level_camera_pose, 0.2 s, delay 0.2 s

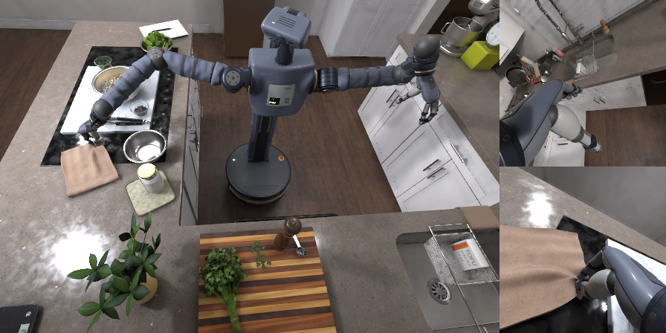R -648 930 673, -2 98 -17, -100 0 9, 0, tips 14 38 124, 16 54 126, 6 45 63, -10 43 56, -22 42 51. L 664 620 665, 0 100 0, -50 0 87, 96, tips 15 12 123, 21 -106 124, 4 -106 125, -13 -107 122, -28 -104 102. Camera 965, 6 85 53, 100 -7 0
R338732418498598483400500509000t500500500i500500500m500500500r500500500l500500500 L666655416500600500450500587096t500500500i500500500m500500500r500500500l500500500

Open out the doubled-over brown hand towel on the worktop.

R332730422501599485400500494000t505536481i507466480l501499500
